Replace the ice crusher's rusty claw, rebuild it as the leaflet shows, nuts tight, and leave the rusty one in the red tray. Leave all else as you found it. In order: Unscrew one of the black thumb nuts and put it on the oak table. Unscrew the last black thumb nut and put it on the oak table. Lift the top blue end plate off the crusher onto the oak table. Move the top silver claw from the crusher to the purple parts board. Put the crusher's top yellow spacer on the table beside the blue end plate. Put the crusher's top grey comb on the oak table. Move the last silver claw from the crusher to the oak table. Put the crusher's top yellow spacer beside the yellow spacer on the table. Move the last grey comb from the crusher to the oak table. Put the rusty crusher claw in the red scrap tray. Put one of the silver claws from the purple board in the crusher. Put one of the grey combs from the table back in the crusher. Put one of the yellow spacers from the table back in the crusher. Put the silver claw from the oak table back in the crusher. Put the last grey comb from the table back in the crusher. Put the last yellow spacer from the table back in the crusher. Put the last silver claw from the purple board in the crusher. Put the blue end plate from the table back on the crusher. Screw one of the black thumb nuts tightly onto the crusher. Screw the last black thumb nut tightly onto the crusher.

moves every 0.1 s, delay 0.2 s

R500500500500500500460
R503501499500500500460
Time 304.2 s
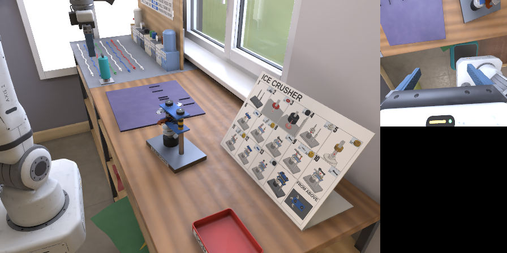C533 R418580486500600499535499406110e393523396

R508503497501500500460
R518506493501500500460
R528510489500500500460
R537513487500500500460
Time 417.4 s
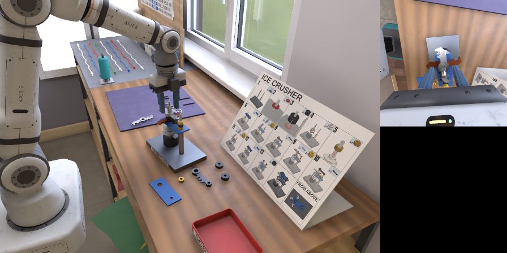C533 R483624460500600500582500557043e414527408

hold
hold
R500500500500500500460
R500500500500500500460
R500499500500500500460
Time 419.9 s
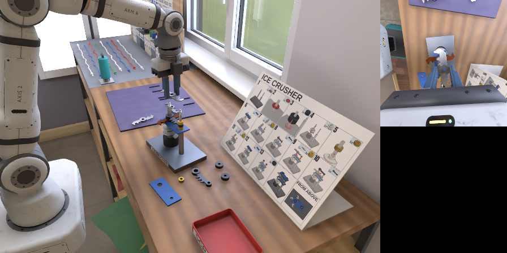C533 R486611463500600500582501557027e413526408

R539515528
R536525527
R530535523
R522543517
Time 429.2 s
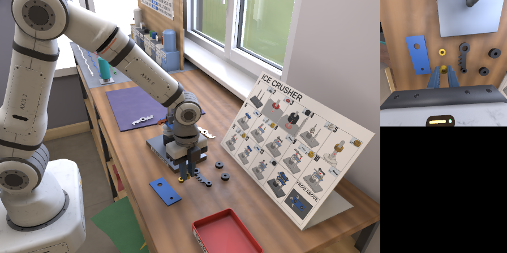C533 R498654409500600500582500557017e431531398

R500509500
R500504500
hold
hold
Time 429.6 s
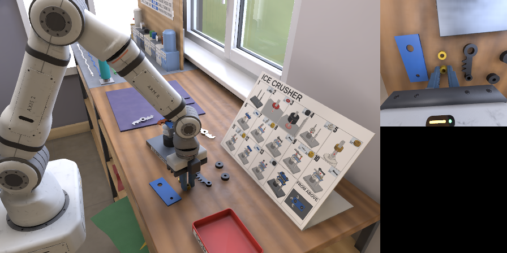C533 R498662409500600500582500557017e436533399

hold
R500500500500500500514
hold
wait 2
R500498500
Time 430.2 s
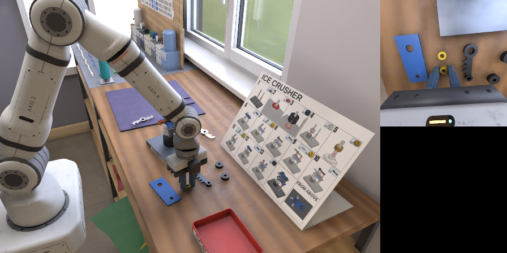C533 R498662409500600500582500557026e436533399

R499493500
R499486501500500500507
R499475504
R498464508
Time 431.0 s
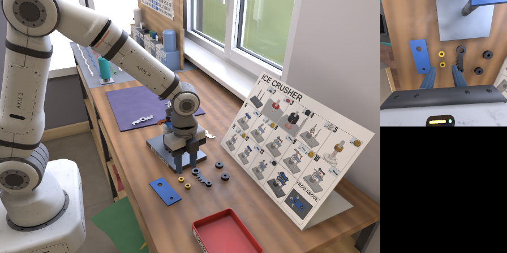C533 R497644413500600500582500557038e425529398

R494453519
R493455523
R492461530
R490468537
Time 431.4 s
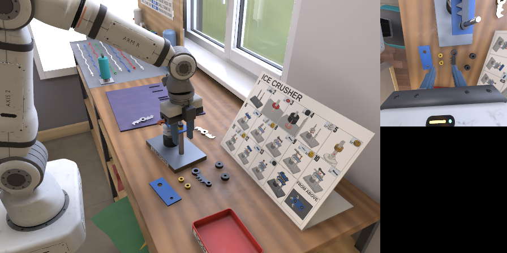C533 R494623421501600500582500557038e413525397

R488477543
R488484545
R488492544
R489499539
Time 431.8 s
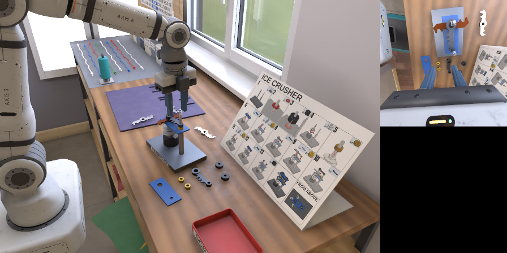C533 R490610438500600499582500557038e409524399

R493504527
R497507514
R499505505
hold
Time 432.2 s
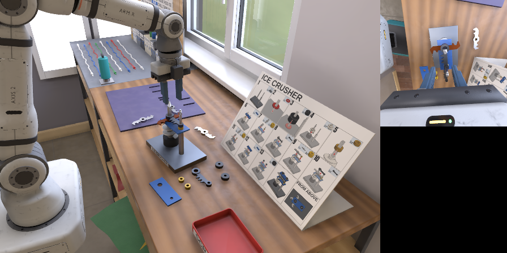C533 R486610452500600499582500557038e410525403

hold
hold
R500506500
R499513500
R500522500
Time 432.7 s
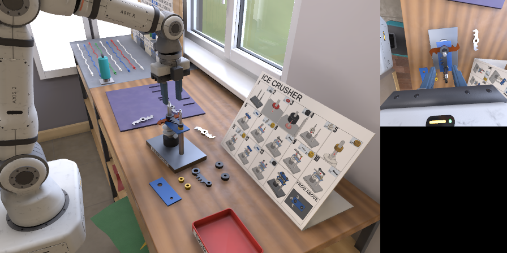C533 R486611453500600500582500557038e411525404

R500528500
R500529500
R500526500
R500520500
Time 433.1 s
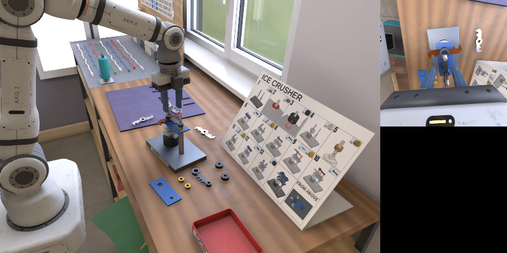C533 R486620453500600500582500557038e413526405

R500513500
hold
R500501500
R500500500500500500462
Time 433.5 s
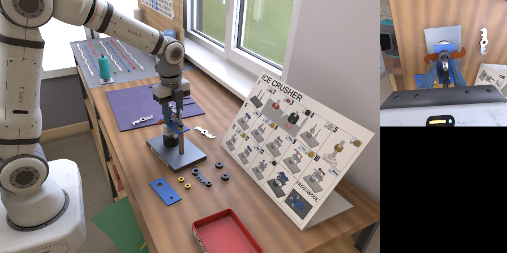C533 R486629453500600500582500557038e416527407

hold
hold
hold
hold
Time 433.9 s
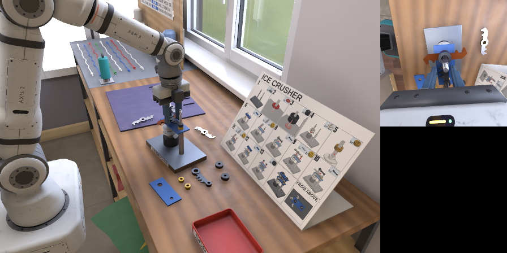C533 R486629453500600500582500557027e416527408

hold
R500499500
R500494500
R500487500
R499480500
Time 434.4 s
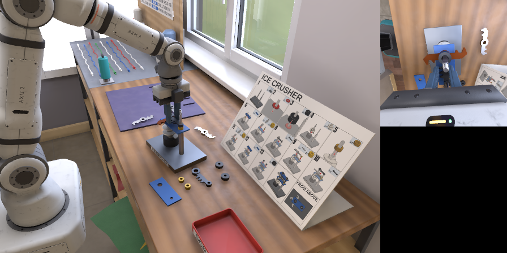C533 R486629453500600499582500557022e416527408

R499474500
R499472500
R500473500
R500477500
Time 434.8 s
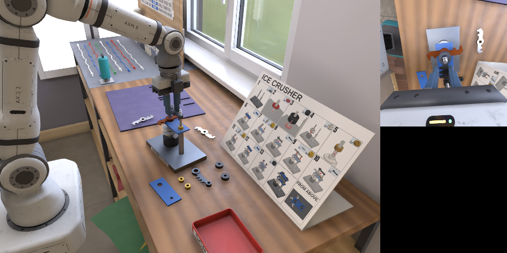C533 R486620453500600500582500557022e413526406

R500483500
R500491500
hold
hold
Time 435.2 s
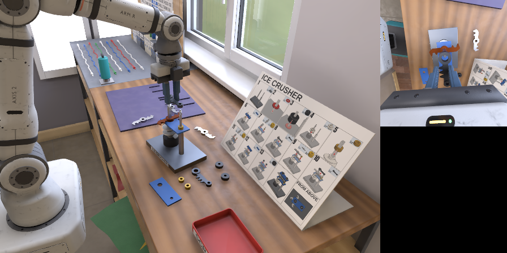C533 R486611453500600500582500557022e411525404

R502500493501508500500
R504500485501516500500
R507499475500519500500
R509499467500519500500
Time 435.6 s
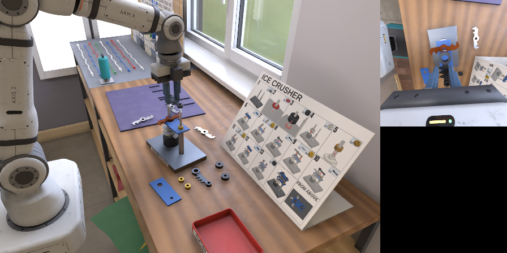C533 R486611451500600500587500550022e410525403

R511499464500518500500
R511500463499519500500
R511501463499519500500
R511501463500519500500
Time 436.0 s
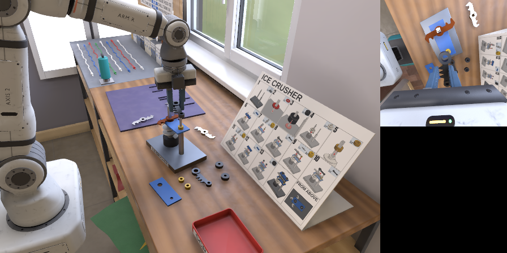C533 R490611437500600501597500524022e409524400

R510502464500519500500
R510506465499519500500
R510512466499518500500
R510518468500518500500
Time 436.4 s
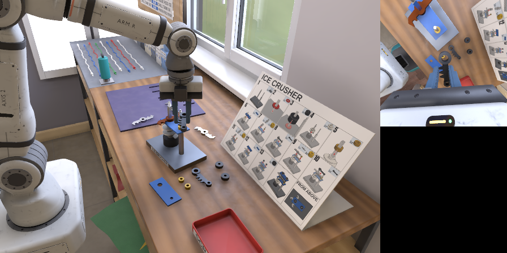C533 R495612421500600500600500494022e409524397

R509523472500519500500
R507527475499519500500
R505530480499519500500
R505533484500519499500
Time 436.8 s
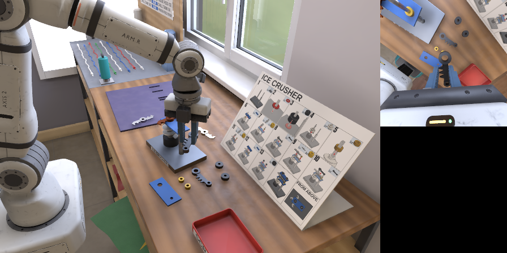C533 R499620408499600500594501466022e413525395

R504535487500519499500
R503536489500519500500
R503536490500518500500
R503536491500518500500
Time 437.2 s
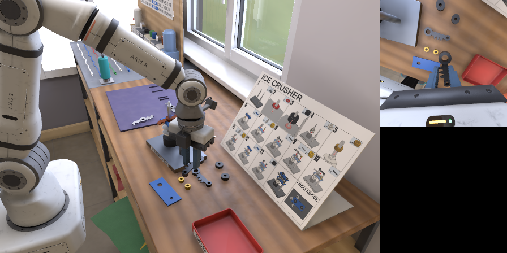C533 R501635401500600500581500441022e420527394

R503536492500518500500
R502536493500517500500
R501531495500510499500
R500525498500503499500
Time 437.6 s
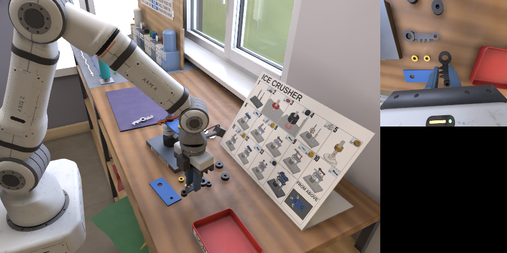C533 R502652397499600500561500421022e431531394

R500517499
R501510500
R500504500
hold
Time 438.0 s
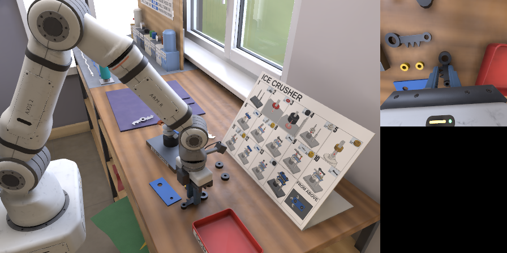C533 R502662396500600500557500418022e438534393

hold
hold
R500500500500500500514
R500500500500500500513
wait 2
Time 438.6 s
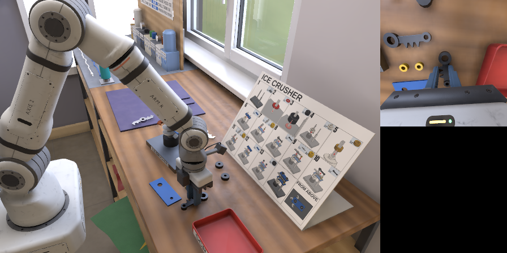C533 R502662396500600500557500418025e439534393

R500498500
R500493501
R499485502500500500508
R497472507
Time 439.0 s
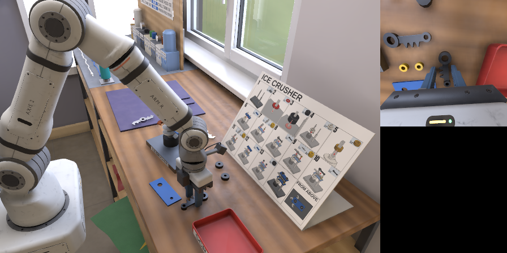C533 R502662396500600500557500418035e439534393

R496461512
R494455518
R493453521
R492451523
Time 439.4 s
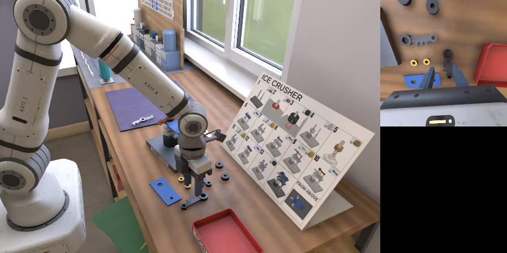C533 R502651399500600500557500418043e430531394

R492452523
R492454526
R491457530
R488462536
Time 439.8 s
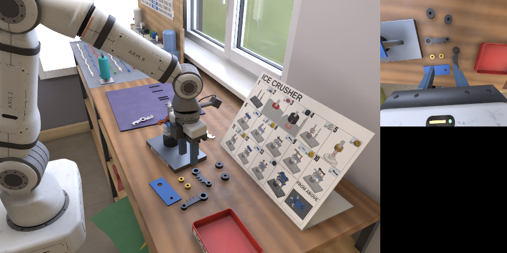C533 R498630409500600499557499418043e417526396

R487468541
R486478546
R485486549
R484493551501500501500
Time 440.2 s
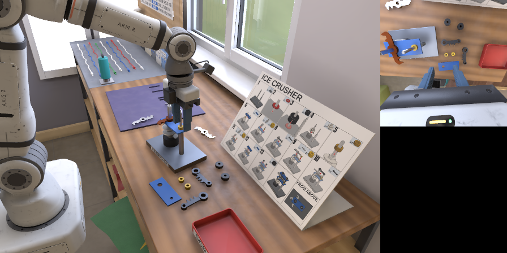C533 R494613424500600499557499418043e409524397

R485498551
R486501548
R487502543
R491505530
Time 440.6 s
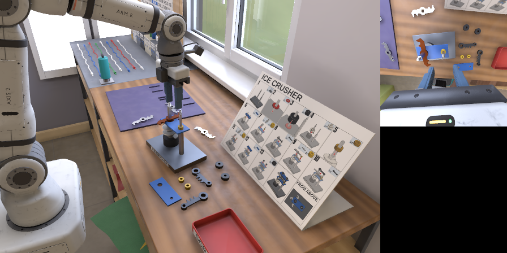C533 R487609446500600499557499418043e409525401

R495508517
R498506506
hold
R500500500
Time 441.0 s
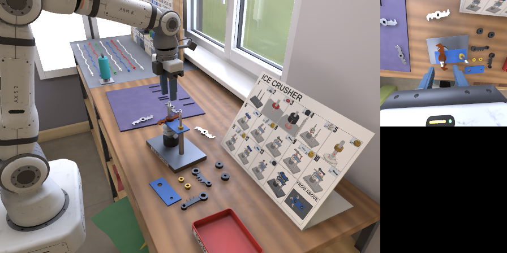C533 R483610459500600499557499418043e411526406

hold
R500501500
R500507499
R500514499
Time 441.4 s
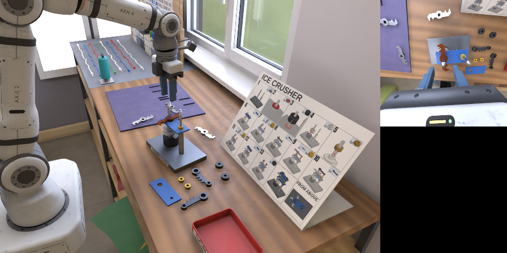C533 R483611460500600500557500418043e411526406

R500523500
R500531500
R500533500
R500530500
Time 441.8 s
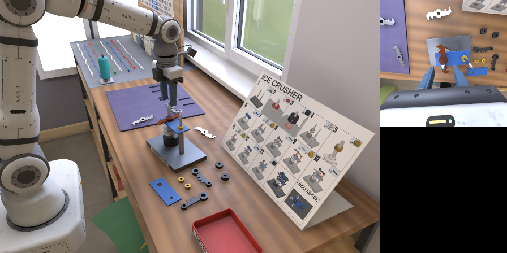C533 R483617460500600500557500418043e412526407

R500522500
R500515500
R499507500
hold
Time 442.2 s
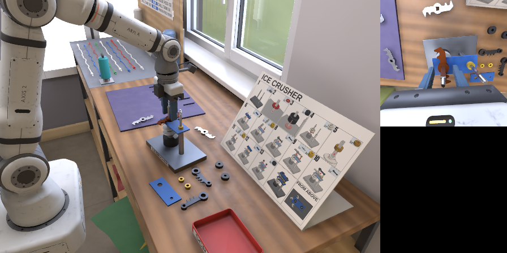C533 R483630460500600500557500418043e416528410

hold
R500500500500500500460
R500500500500500500460
R500500500500500500460
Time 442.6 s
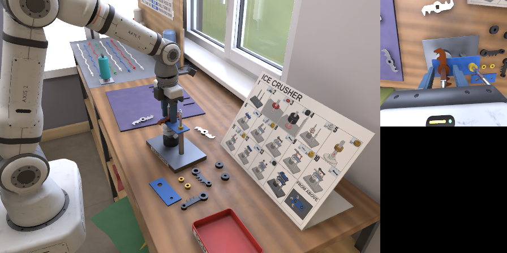C533 R482632460500600500557500418043e417528410

R500500500500500500460
hold
hold
R500499500
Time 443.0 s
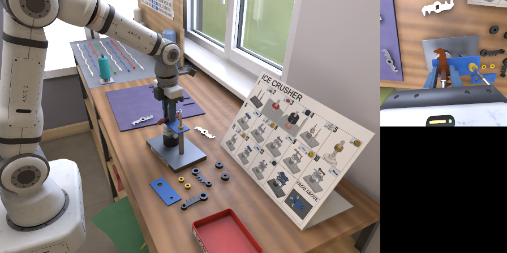C533 R482632460500600500557500418027e417528410

R500495500
R500490500
R500483500
R500478500
R500475499
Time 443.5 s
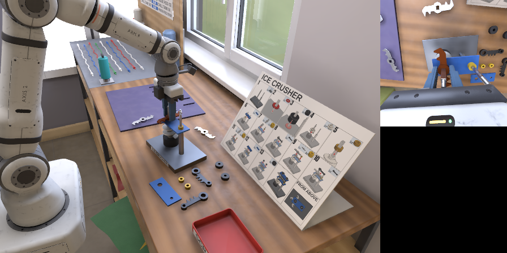C533 R482630460500600500557500418027e416527410

R500475500
R500475500
R500476500
R500481500
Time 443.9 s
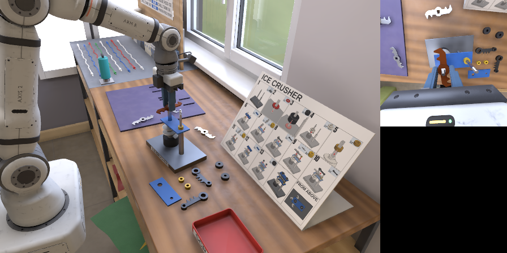C533 R483619460500600500557500418027e413526407

R500486500
R500493500
hold
hold
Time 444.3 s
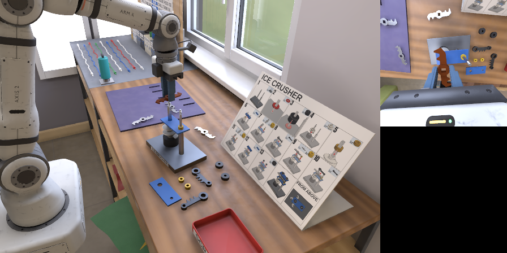C533 R483611460500600500557500418027e411526406

R502500494500492500500
R505499485500485500500
R510499473500483500500
R515500463500484499500
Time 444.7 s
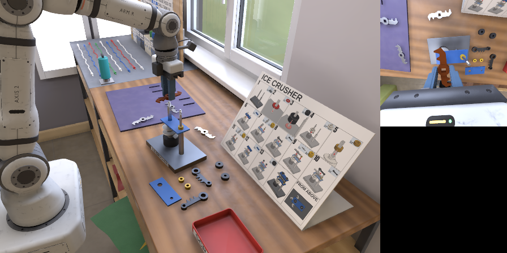C533 R483611459500600500560500420027e411525406

R518500455500484499500
R519499451499483500500
R520499450499483500500
R520501450499483500500
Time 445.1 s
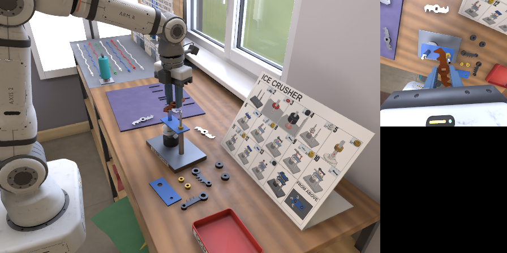C533 R489611444500600501578500438027e410525401

R520504450499483499500
R520507450499483499500
R520511451499483500500
R519515452499483500500
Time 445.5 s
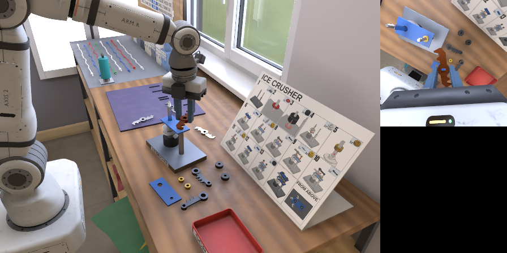C533 R497611422500600501592501460027e411525397

R519519453499483499500
R519522455499483499500
R518526456499483500500
R518528457499483500500
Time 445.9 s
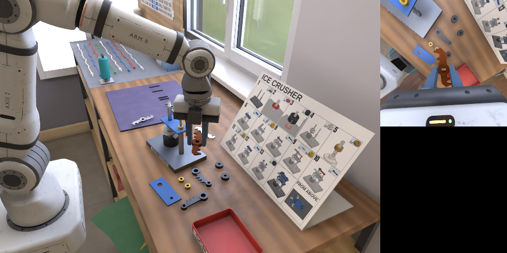C533 R506618401500600501599500485027e418526393

R517529458499483499500
R517529458499483499500
R517529458499484500500
R517529458499484500500
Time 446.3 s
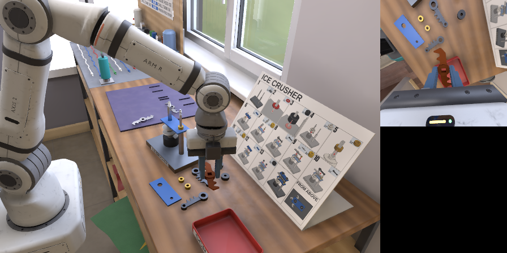C533 R513630382500600501599500511027e429530388

R516530463499484500500
R513529470499485499500
R508524482500491499500
R503516492
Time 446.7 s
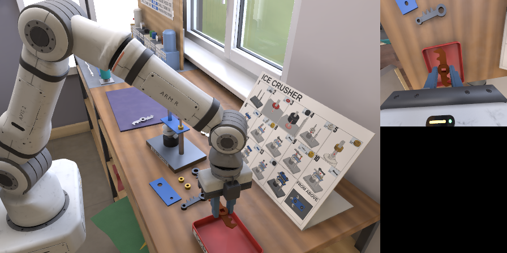C533 R520642364499600500594501535027e441536381

R500508498
hold
hold
hold
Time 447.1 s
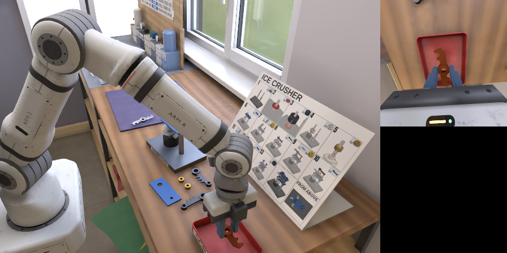C533 R522650359500600500591500542027e446540378

hold
R500507500
R500514500
R500520500
R500522500
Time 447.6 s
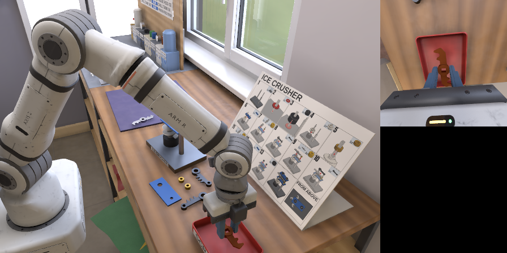C533 R522651359500600500591500542027e446540378

R500518500
R500510500
R500504500
hold
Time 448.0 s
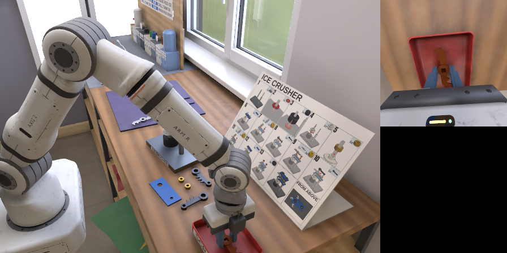C533 R522660359500600500591500542027e450543377

hold
R500500500
R500500500500500500514
hold
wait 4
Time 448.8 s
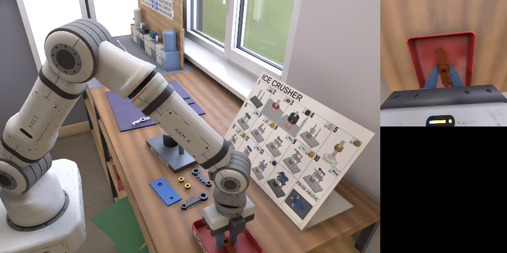C533 R522661359500600500591500542027e451543377

hold
hold
R500498500
R500492500
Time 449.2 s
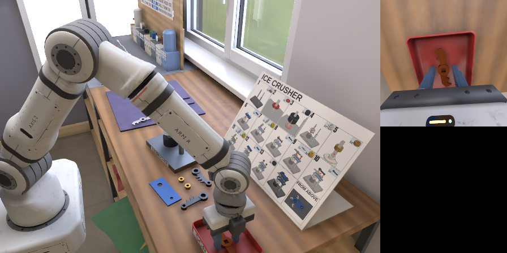C533 R522661359500600500591500542041e451543377

R500484500
R500470500
R499458500
R499449500
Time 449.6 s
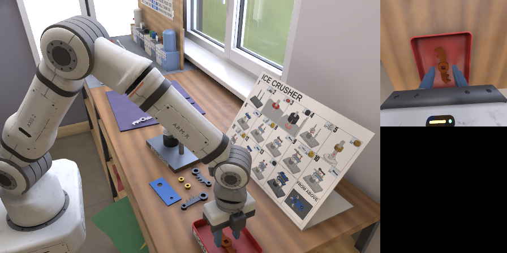C533 R522656359500600500591500542041e449542377

R500445500
R499444501
R498445503
R497447510
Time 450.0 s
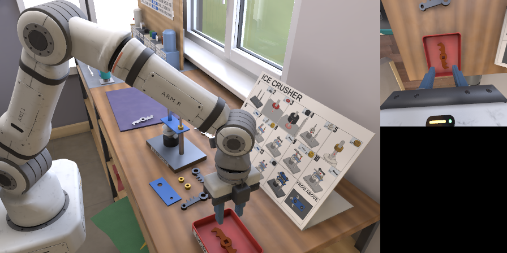C533 R522634359500600500591500542041e440536379

R495451520500500501505
R491461533
R488473543500500500500
R486486550500500500497
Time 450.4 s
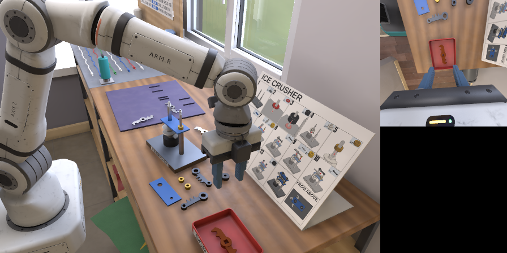C533 R520611366500600500591500542046e432532383

R486495553
R486499554
R486500554
R486500554501501500500
